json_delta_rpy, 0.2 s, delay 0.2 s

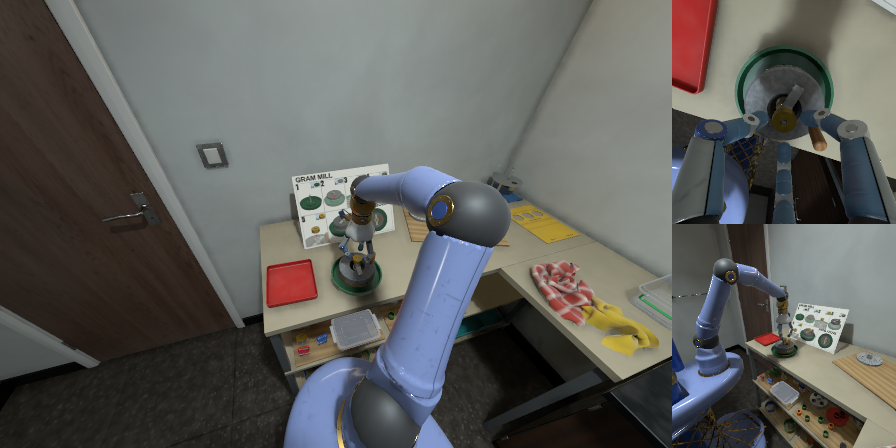R 448 -187 123, 0 0 -100, -31 -95 0, 43, tips 0 -29 146, 26 15 147, -25 15 146. Base. Camera 16 113 683, 69 -35 -64, -45 -89 0

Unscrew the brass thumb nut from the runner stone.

{"arm": {"position": {"x": 0.5, "y": -0.3, "z": -10.6}, "rotation": {"roll": 0.1, "pitch": 0.1, "yaw": -4.8}}}
